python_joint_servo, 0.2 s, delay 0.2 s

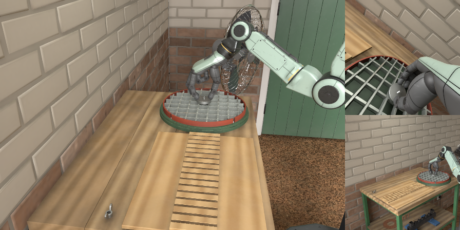R joints 46 9 112 16 -87 -24, 488 -316 64, 0 0 -100, 95 -31 0, 33, tips 20 30 148, 31 80 149, 8 84 149, -13 52 68. Torso joints 696. Base. Camera 776 733 514, -14 -88 -44, -99 16 -1
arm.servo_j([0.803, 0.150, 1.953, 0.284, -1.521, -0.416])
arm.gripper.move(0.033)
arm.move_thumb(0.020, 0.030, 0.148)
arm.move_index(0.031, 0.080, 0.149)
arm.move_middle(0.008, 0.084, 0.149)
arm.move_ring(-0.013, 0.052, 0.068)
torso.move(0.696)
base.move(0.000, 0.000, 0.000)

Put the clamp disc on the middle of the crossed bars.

arm.servo_j([0.804, 0.141, 1.945, 0.285, -1.504, -0.423])
arm.gripper.move(0.018)
arm.move_thumb(0.021, 0.040, 0.146)
arm.move_index(0.030, 0.077, 0.148)
arm.move_middle(0.008, 0.079, 0.148)
